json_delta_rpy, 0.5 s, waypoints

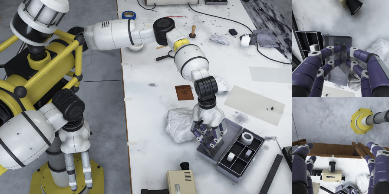R 499 -300 283, 0 0 -100, -62 79 0, 202, tips 29 -117 235, 29 116 235, -29 116 235, -29 -116 235. L 924 195 100, 26 -5 -96, -95 17 -27, 4, tips 29 25 232, 29 -4 230, -29 -5 231, -29 25 232. Camera 1038 -827 1413, -30 62 -72, 89 46 3

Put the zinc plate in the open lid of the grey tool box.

{"right": {"position": {"x": 0.1, "y": -0.1, "z": 0.0}, "index": {"index_x": 0.0, "index_y": -0.1, "index_z": 0.0}, "middle": {"middle_x": 0.0, "middle_y": -0.1, "middle_z": 0.0}, "ring": {"ring_x": 0.0, "ring_y": 0.1, "ring_z": 0.0}}, "left": {"position": {"x": -12.7, "y": 2.2, "z": 54.9}, "rotation": {"roll": 0.4, "pitch": 1.6, "yaw": 0.0}, "grip": 0.00, "thumb": {"thumb_x": 0.0, "thumb_y": -3.7, "thumb_z": -1.0}, "index": {"index_x": 0.0, "index_y": 2.9, "index_z": -1.0}, "middle": {"middle_x": 0.0, "middle_y": 0.0, "middle_z": -0.1}, "ring": {"ring_x": 0.0, "ring_y": -3.6, "ring_z": 0.0}}}
